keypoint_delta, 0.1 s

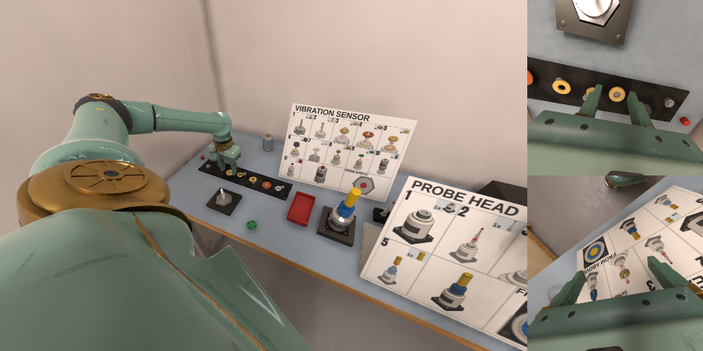R 516 297 80, 0 100 0, -71 0 71, 110. L -146 500 535, 0 100 0, -91 0 42, 46. Base. Head 48 45. Camera 546, 0 71 71, 100 0 0

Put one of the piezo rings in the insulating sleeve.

R500500500 L500505510500499501500499501 B500500500
